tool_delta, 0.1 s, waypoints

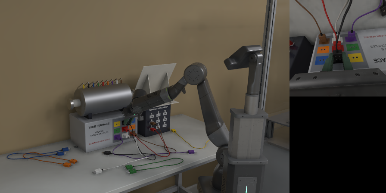R -94 636 1805, -32 82 47, -82 1 -57, 24. Base. Camera 781, 0 25 97, 100 -1 0

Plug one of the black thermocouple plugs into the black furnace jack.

R498500502499500499476 B500500500
